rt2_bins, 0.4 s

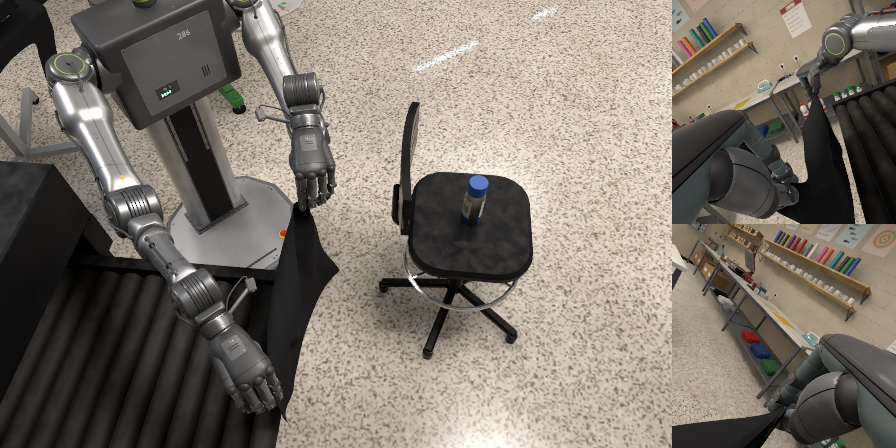R 1030 -293 1119, 42 -1 -91, 91 -1 42, 0, tips 14 48 148, 26 58 149, 5 58 149, -15 58 145, -33 59 130. L 736 3 1183, 22 -24 -94, -86 40 -31, 0, tips 17 -47 149, 25 -62 150, 5 -57 150, -15 -57 145, -33 -60 130. Camera 1396 -335 2145, -48 30 -82, 61 79 -7

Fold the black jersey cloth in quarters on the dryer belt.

0 94 177 130 179 135 133 254 128 128 128 128 128 128 128 128 128 128 128 128 128 128 128 138 146 181 121 115 119 255 128 128 128 128 128 128 128 128 128 128 128 128 128 128 128
